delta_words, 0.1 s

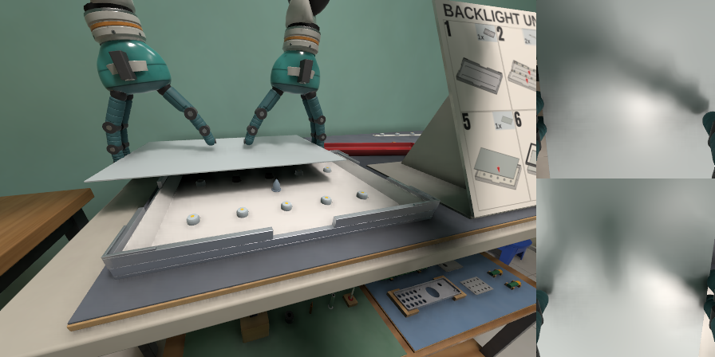R 36 88 361, -12 99 -4, 96 12 24, 126, tips 0 -75 145, 12 74 147, -12 74 147. L -179 86 309, 14 99 4, 96 -14 25, 126, tips 0 75 145, 12 -74 147, -12 -74 147. Base. Head -14 26. Camera 978, 0 44 90, 100 0 0

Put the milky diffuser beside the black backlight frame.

R left 42 up 1 away 36 tipleft 1 close 9t500500500i500493503m500493503 L left 36 up 1 away 36 tipaway 0 close 9t500500500i500506502m500508503
